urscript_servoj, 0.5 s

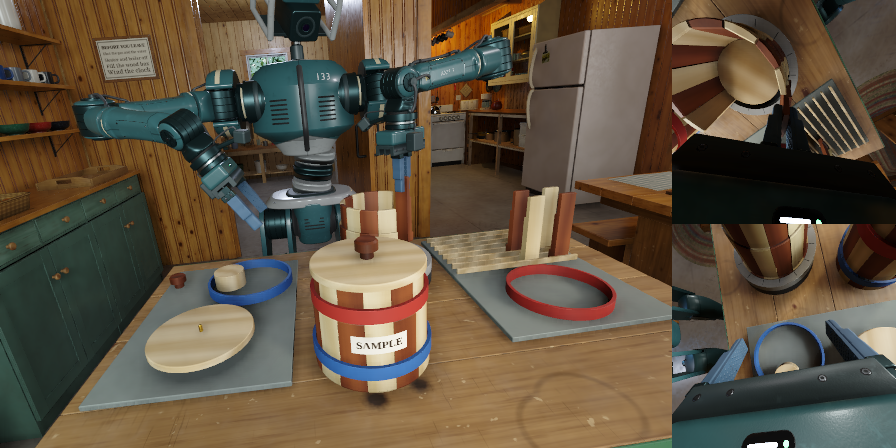R joints 87 53 -94 107 -72 58 137, 441 -118 172, 0 55 -84, 100 1 0, 110. L joints 105 50 -106 118 96 -82 -76, 398 193 189, 0 1 -100, -62 78 0, 8. Torso joints 476. Base. Camera 1155 -17 372, -95 7 -32, 10 99 -8
servoj([1.5158, 0.9197, -1.6457, 1.8681, -1.2517, 1.0162, 2.3886]) # right
rq_move(0) # right
servoj([1.8259, 0.8740, -1.8522, 2.0545, 1.6732, -1.4268, -1.3220]) # left
rq_move(236) # left
set_torso([0.476])
set_base([0.000, 0.000, 0.0000])

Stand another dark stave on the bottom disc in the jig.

servoj([1.5146, 0.9198, -1.6465, 1.8678, -1.2523, 1.0149, 2.3878]) # right
servoj([1.8097, 0.8711, -1.8581, 2.0573, 1.6565, -1.4144, -1.3137]) # left
rq_move(255) # left
